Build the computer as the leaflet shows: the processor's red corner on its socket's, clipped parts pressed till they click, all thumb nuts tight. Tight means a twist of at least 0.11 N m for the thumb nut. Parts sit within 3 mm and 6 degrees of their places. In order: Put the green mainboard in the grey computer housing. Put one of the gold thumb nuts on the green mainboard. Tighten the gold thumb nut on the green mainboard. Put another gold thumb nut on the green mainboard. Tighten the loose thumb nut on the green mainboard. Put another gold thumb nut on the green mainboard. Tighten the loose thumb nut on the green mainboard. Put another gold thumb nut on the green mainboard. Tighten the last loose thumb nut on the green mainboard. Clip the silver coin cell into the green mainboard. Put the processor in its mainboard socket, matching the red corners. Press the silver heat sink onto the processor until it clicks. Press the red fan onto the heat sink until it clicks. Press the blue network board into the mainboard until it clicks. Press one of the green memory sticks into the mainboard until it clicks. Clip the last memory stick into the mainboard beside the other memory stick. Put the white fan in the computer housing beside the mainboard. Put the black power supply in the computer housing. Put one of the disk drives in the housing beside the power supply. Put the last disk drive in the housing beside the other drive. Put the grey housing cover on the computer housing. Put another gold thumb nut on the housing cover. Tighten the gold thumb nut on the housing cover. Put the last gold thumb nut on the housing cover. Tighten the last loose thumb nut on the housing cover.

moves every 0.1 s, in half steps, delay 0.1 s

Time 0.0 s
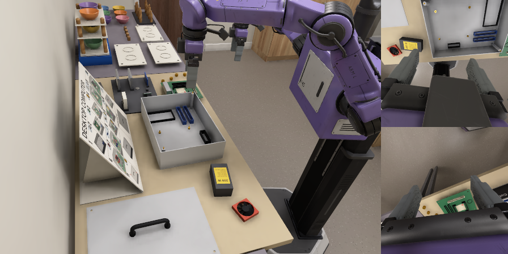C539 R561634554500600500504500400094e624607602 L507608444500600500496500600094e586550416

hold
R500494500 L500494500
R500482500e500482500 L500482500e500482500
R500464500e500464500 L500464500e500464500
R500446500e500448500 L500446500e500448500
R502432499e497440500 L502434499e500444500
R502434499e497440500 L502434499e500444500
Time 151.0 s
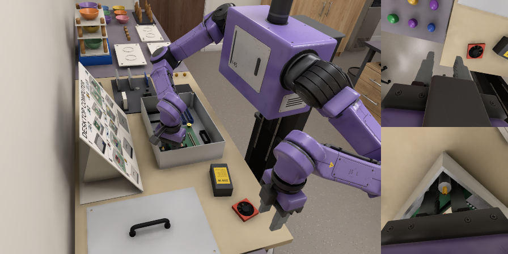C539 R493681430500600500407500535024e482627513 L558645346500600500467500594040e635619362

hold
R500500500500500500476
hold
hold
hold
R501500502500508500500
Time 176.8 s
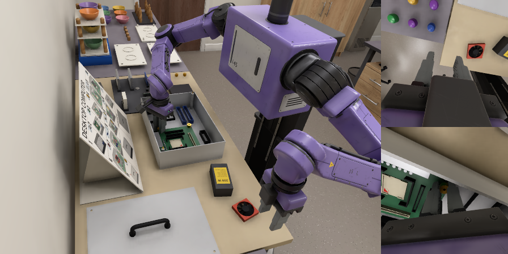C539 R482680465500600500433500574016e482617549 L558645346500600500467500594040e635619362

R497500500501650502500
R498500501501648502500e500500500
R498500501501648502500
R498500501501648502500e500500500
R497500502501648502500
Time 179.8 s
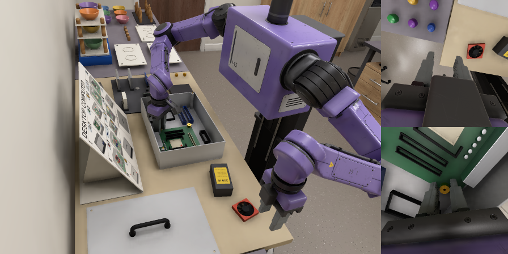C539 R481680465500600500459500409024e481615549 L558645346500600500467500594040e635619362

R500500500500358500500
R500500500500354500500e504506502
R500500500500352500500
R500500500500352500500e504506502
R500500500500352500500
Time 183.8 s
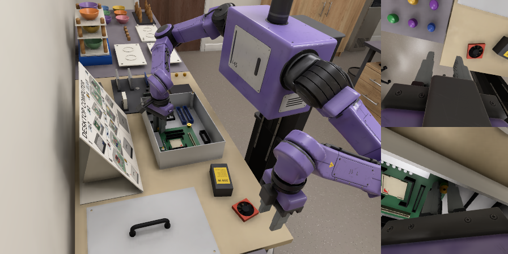C539 R481680465500600500433500574016e482617549 L558645346500600500467500594040e635619362

R498500501500648500500e502502499
R498500501500648500500
R498500501500648500500e502502499
R498500501500648500500
R498500501500648500500e500500500
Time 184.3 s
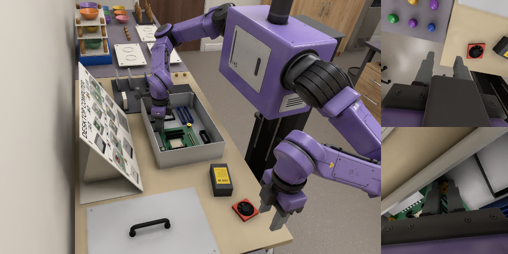C539 R482680465500600500530500595016e482617549 L558645346500600500467500594040e635619362

R498500501502648499500e499500498
R498500501502648499500
R498500501502648499500e499498498
R500500503500648500500
R500500503500648500500e500498500
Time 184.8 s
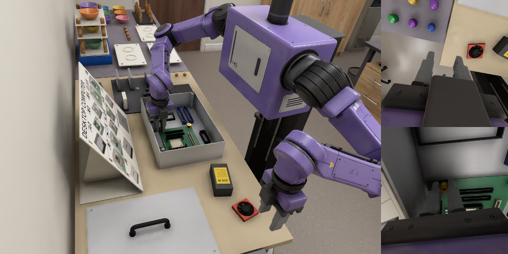C539 R481680465500600500598500522016e482616549 L558645346500600500467500594040e635619362

R500500503501648502500e500500500
R500500503502648499500
R500500503502648499500e499500498
R500500503502648499500
R500500503502648499500e500502500
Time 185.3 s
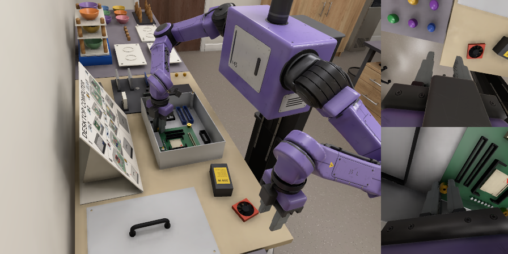C539 R481680465500600500568500427016e481616549 L558645346500600500467500594040e635619362

R500500503502648499500
R501500502500650500500e501500502
R501500502501648502500e500500500
R501500502501640502500
R501500502500602500500
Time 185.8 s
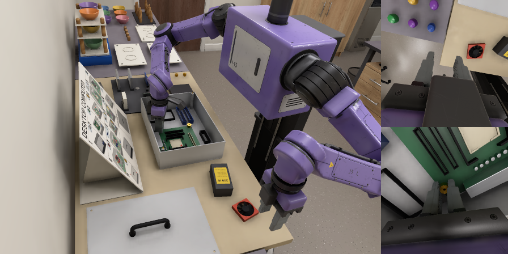C539 R481680465500600500472500404016e481616549 L558645346500600500467500594040e635619362

R501500502500558500500
hold
hold
hold
hold
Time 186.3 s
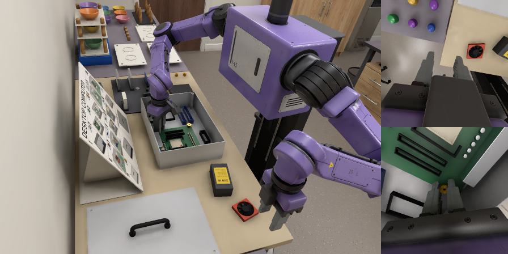C539 R481680465500600500448500414016e481615549 L558645346500600500467500594040e635619362

R500500500500498500515
R500500500500498500508
hold
R500498500500500500500
hold
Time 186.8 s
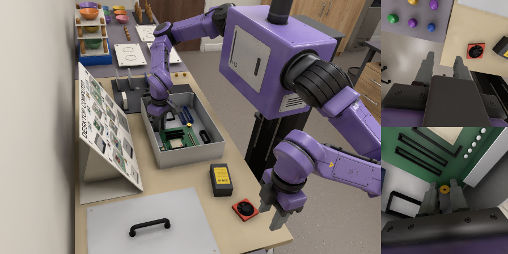C539 R481680465500600500449500414024e481615549 L558645346500600500467500594040e635619362

hold
R500500500500476500500e503506500
R500500500500432500500
R500500500500388500500e504508499
R500500500500364500500
R500500500500354500500e503504500
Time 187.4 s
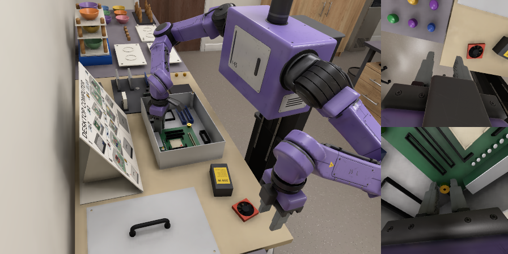C539 R481680465500600500495500400024e481616549 L558645346500600500467500594040e635619362

R500500500500352500500e503504500
R500500500500352500500
R500500500500352500500e503504500
R500500500500352500500
R500500500500352500500e503506500
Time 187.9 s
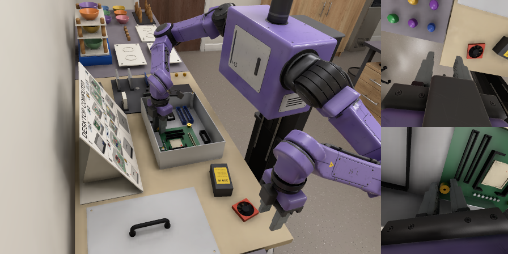C539 R481680465500600500584500445024e481616549 L558645346500600500467500594040e635619362

R500500500500352500500
R500500500500352500500e503506500
R500500500500352500500
R500500500500352500500e503504500
R500500500500352500500
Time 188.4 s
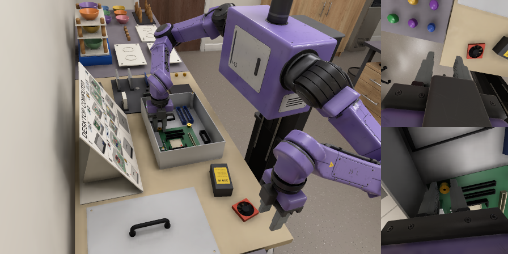C539 R481680465500600500589500545024e481616549 L558645346500600500467500594040e635619362

R500500500500352500500e503504500
R500500500500352500500
R500500500500352500500e504506502
R500500500500352500500
R501500502500352500500e504506502
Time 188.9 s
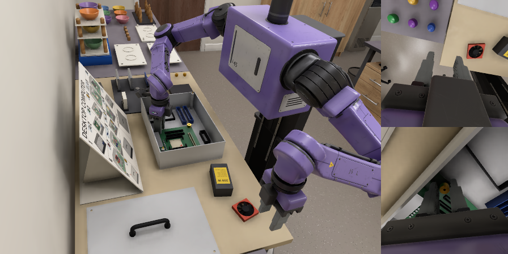C539 R481680465500600500507500600024e482617549 L558645346500600500467500594040e635619362

R500500500500352500500
R500500500499352498500e504506502
R500500500499352498500
R500500500499352498500e504506502
R500500500498352501500
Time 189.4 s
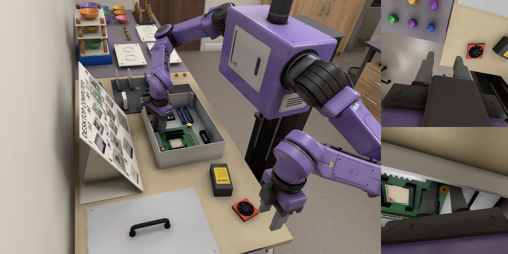C539 R481680465500600500417500556024e482617549 L558645346500600500467500594040e635619362

R500500500498352501500e504504502
R501500502500378500500
R501500502500422500500
hold
hold
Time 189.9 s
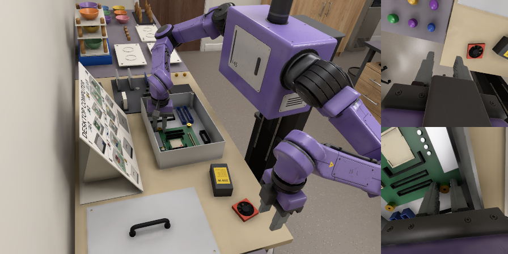C539 R481680465500600500401500484024e482617549 L558645346500600500467500594040e635619362

hold
R498500501
R498500501500500500476
hold
hold
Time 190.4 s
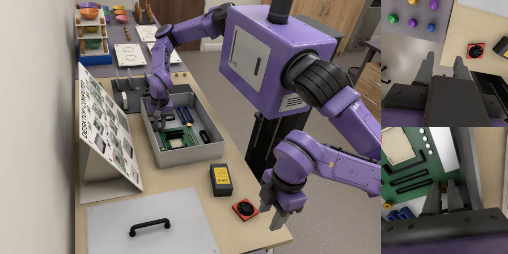C539 R481680465500600500401500483016e482617549 L558645346500600500467500594040e635619362

hold
R500500500500524500500e502504499
R500500500500570500500
R500500500500612500500e500502500
R500500500500636500500
R500500500500644500500e500502500
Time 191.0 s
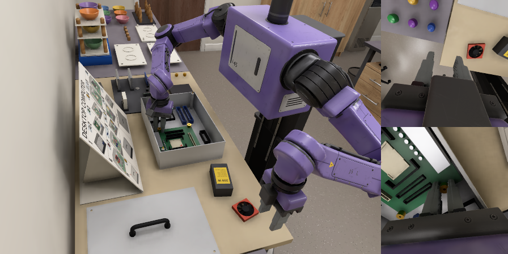C539 R481680465500600500405500532016e482617549 L558645346500600500467500594040e635619362

R500500500500646500500
R498500501500648500500e502502499
R498500501500648500500
R498500501500650500500e502500499
R498500501500648500500
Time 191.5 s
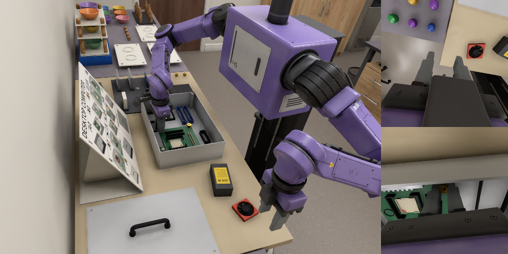C539 R482680465500600500469500595016e482617549 L558645346500600500467500594040e635619362

R498500501502648499500e499500498
R498500501502648499500
R498500501502648499500e499502498
R498500501503648500500
R498500501503648500500e500502500
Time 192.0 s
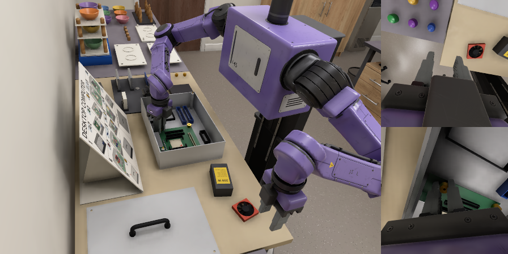C539 R481680465500600500574500568016e482616549 L558645346500600500467500594040e635619362

R498500501503648500500
R500500503500648500500e501500502
R500500503500648500500
R500500503500648500500e501500502
R500500503500648500500
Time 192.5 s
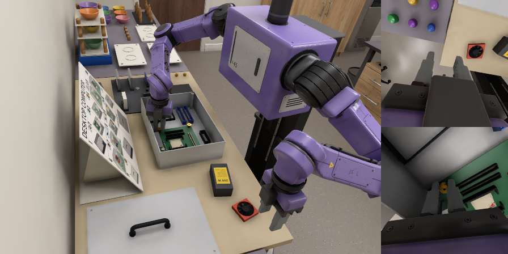C539 R481680465500600500596500471016e481616549 L558645346500600500467500594040e635619362

R500500503500648500500e502502499
R500500503500648500500
R500500503502648499500e502502499
R500500503502648499500
R501500502502648499500e502502499
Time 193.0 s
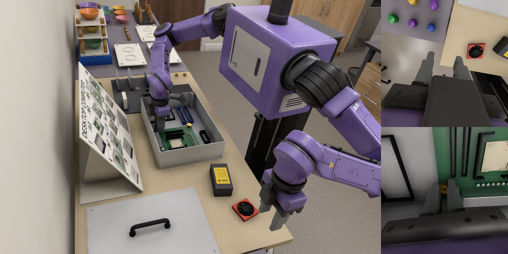C539 R481680465500600500523500403016e481616549 L558645346500600500467500594040e635619362

R501500502500648500500
R501500502501624502500e500502500
R501500502500578500500
R500500500500536500500
hold
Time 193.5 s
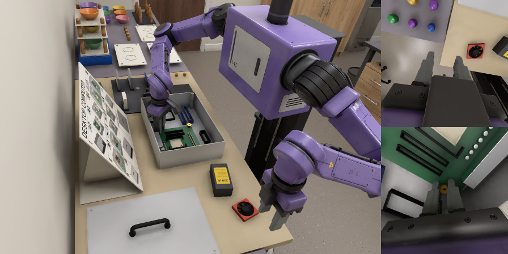C539 R481680465500600500450500413016e481616549 L558645346500600500467500594040e635619362

hold
hold
R500500500500500500514
R500500500502500499508
hold
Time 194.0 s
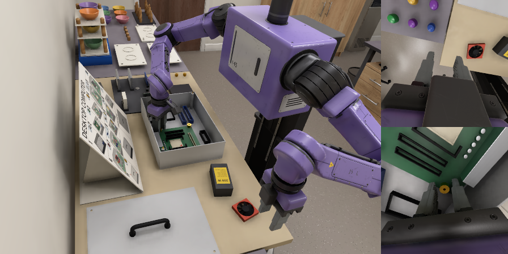C539 R481680465500600500449500414030e481616549 L558645346500600500467500594040e635619362

hold
R500498500500492500500
R500498500498454501500
R501498502498408501500e503502500
R500500503500374500500
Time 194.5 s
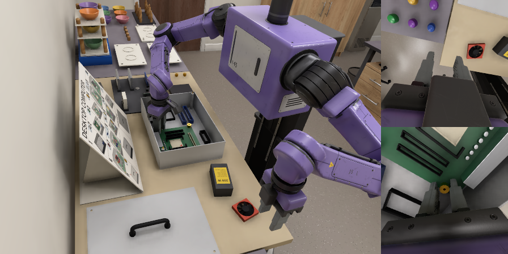C539 R481680465500600500467500405024e481615549 L558645346500600500467500594040e635619362

R500500500500358500500e503506500
R500500500500354500500
R500500500500352500500e503506500
R500500500500352500500
R500500500500352500500e503504500
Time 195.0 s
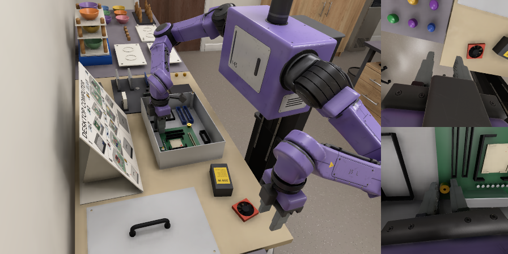C539 R481680465500600500563500422024e481616549 L558645346500600500467500594040e635619362

R500500500500352500500
R500500500500352500500e503504500
R500500500500352500500
R500500500500352500500e503506500
R500500500500352500500
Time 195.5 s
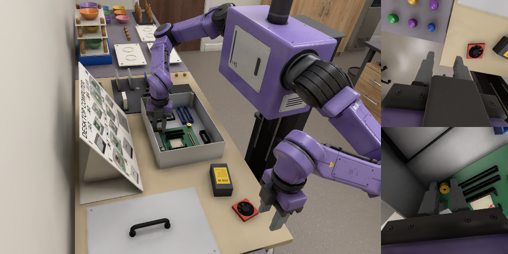C539 R481680465500600500599500515024e481616549 L558645346500600500467500594040e635619362

R500500500500352500500e503506500
R500500500500352500500
R500500500500352500500e504506502
R500500500500352500500
R500500500500352500500e504506502
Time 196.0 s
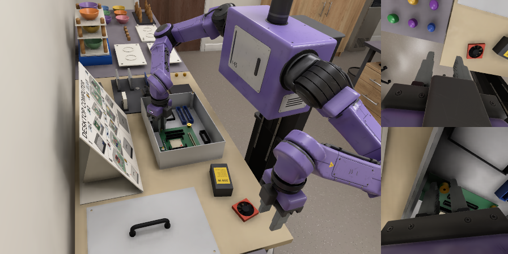C539 R481680465500600500536500593024e482617549 L558645346500600500467500594040e635619362

R500500500500352500500
R500500500500352500500e504504502
R500500500500352500500
R500500500499352498500e504504502
R500500500499352498500
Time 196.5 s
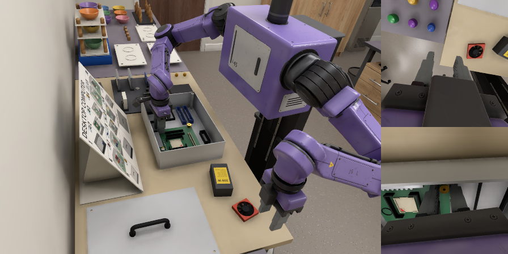C539 R481680465500600500446499584024e482617549 L558645346500600500467500594040e635619362

R500500500499352498500e504506502
R500500500500352500500
R501500502500360500500e504506502
R500500500500398500500
hold
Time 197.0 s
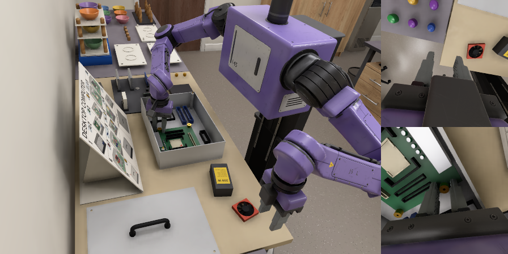C539 R481680465500600500400500492024e482618549 L558645346500600500467500594040e635619362

R500500500
hold
hold
R500500500500500500476
hold
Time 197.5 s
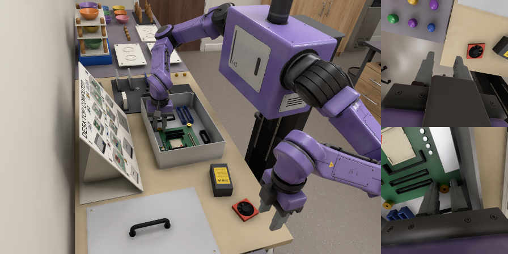C539 R481680465500600500401500483016e482618549 L558645346500600500467500594040e635619362

hold
hold
R500500500500506500500
R500500500500544500500
R500500500500586500500e500500503
R500500500500620500500
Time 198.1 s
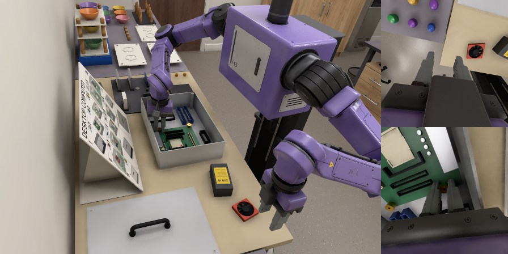C539 R481680465500600500400500502016e482617549 L558645346500600500467500594040e635619362

R500500500500634500500e502502503
R498500501500638500500
R498500501500640500500e501500502
R498500501500640500500
R498500501501640502500e500502500
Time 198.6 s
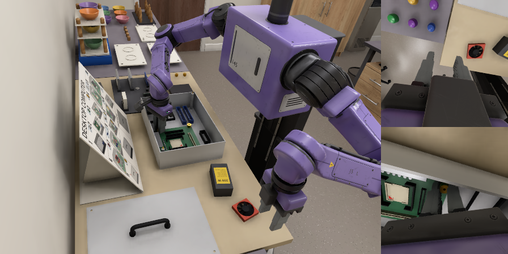C539 R481680465500600500444500583016e482617549 L558645346500600500467500594040e635619362

R498500501501640502500
R498500501501640502500e500502500
R498500501501640502500
R498500501500640500500e500500500
R498500501500640500500
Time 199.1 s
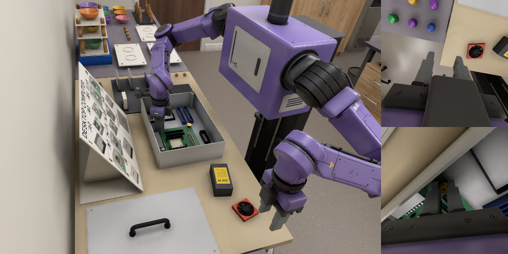C539 R481680465500600500538500593016e482617549 L558645346500600500467500594040e635619362

R498500501500640500500e500498500
R498498501500640500500e500498500
R498498501500640500500
R498498501502640499500e500500500
R498498501502640499500
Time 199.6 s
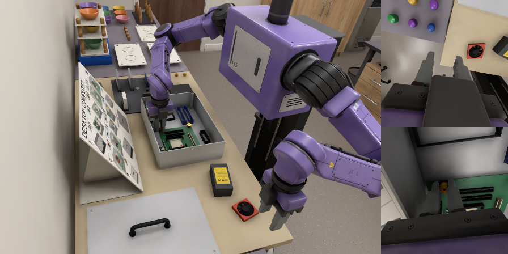C539 R481680465500600500598500520016e481616549 L558645346500600500467500594040e635619362

R500500500500640500500e502502499
R500500500500640500500
R498500501500640500500e500500500
R498500501500640500500
R498500501500640500500e500500500
